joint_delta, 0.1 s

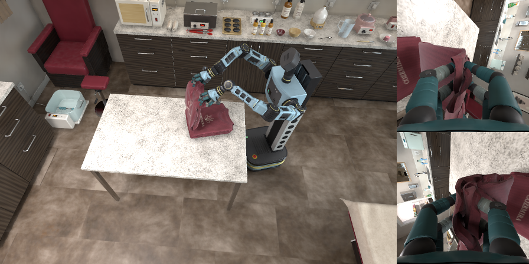R joints 124 18 -109 67 -100 60 55, 711 -100 346, 82 0 -58, -58 0 -82, 2, tips 19 -8 128, 19 11 129, -19 10 130, -19 -7 128. L joints 119 18 -97 67 -108 67 54, 702 90 358, 82 0 -58, 58 0 82, 2, tips 18 8 128, 19 -10 130, -19 -11 130, -19 7 128. Torso joints 594. Base. Camera 949 1094 1540, -13 -55 -83, -98 21 1

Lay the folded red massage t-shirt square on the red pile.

R476476497455490476490498t499514493i500473484m500473483r500523486 L484488495469488474491498t501486494i500526484m500528483r500477486 B500500500
